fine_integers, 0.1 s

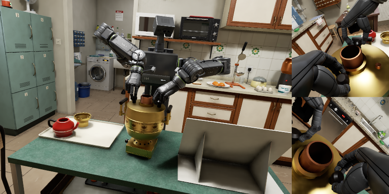R 553 -57 279, 0 0 -100, 100 -5 0, 20, tips 9 22 104, 20 53 104, 5 55 105, -8 34 51, -18 33 45. L 569 64 278, -30 -22 -93, -59 80 0, 20, tips 12 -23 104, 20 -55 105, 5 -56 105, -9 -36 47, -18 -36 43. Base. Camera 1371 96 532, -95 -12 -29, -15 99 8
55301,-5730,27860,-22807,-21603,-1,1980,894,2158,10405,2006,5310,10445,548,5486,10541,-792,3363,5054,-1766,3310,4536,56943,6363,27804,8684,-26372,1622,2018,1234,-2276,10412,1962,-5467,10468,501,-5639,10521,-850,-3568,4718,-1835,-3553,4296,0,0,0

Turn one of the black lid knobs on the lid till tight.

55305,-5706,27933,-22845,-21574,8,514,1807,3952,9909,1900,4798,10301,521,4499,10115,-792,3464,4811,-1770,3410,4394,56926,6379,27807,8686,-26367,1627,523,1448,-3458,10118,1883,-4791,10266,480,-5035,10315,-865,-3589,4712,-1805,-3557,4297,5,6,0
